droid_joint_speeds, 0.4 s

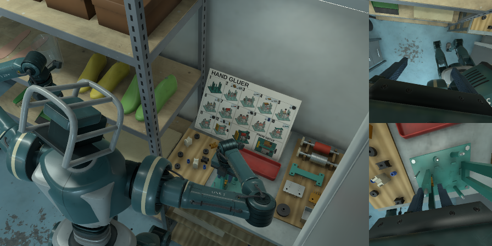R joints 45 91 -65 123 -101 73 -134, 315 -396 99, 0 -1 -100, -21 -98 0, 35. L joints 129 60 -74 129 -40 112 -118, 229 221 432, 0 0 -100, -34 -94 0, 110. Torso joints 387. Base. Camera -451 -490 1421, 59 20 -79, 29 -96 -2

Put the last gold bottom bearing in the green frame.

[0.22, 0.02, 0.29, 0.08, 0.30, 0.43, 0.09, 0.69, 0.00, 0.00, 0.00, 0.00, 0.00, 0.00, 0.00, 0.00, 0.000, 0.000, 0.000, 0.000]
